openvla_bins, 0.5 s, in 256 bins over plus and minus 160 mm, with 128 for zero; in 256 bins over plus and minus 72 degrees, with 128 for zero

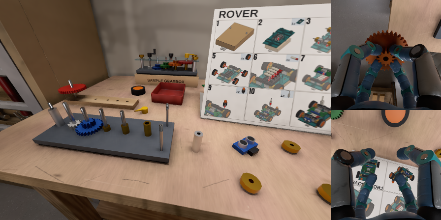R 413 -17 151, 0 86 52, -75 -34 56, 46, tips 0 -30 123, 30 0 123, 0 30 123, -30 0 124. L -417 -75 204, 0 86 52, 74 -35 58, 19, tips 0 16 123, 16 0 123, 0 -16 123, -16 0 123. Base. Head -5 31. Camera 195, 0 -86 -52

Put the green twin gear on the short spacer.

187 152 110 128 142 136 93 128 128 128 128 128 128 128 128 128 128 128 128 128 128 128 128 128 128 9 128 128 128 128 128 128 128 127 128 128 128 128 128 128 128 128 128
